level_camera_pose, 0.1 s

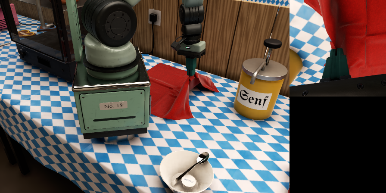R 185 458 868, 9 99 -6, -80 11 59, 2. Camera 573, 0 55 83, 100 0 0
R546614467509599494420511559002

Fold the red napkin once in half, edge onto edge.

R540606472512599491421515559000
